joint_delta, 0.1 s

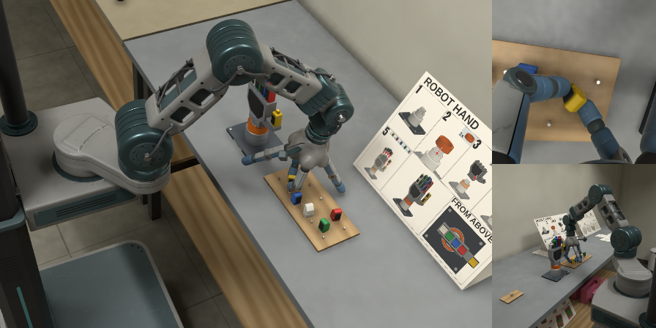R joints 56 -42 34 99 -8 59 -65, 510 -193 882, -18 11 -98, 53 85 0, 18, tips 0 -19 157, 123 0 139, 0 18 157, -123 0 139. Torso joints 594. Base. Camera -135 -1031 2044, 35 58 -73, 90 -43 9

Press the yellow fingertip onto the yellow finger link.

R500499498501500500501482t500511495i499500501m500485492r501500501 B500500500
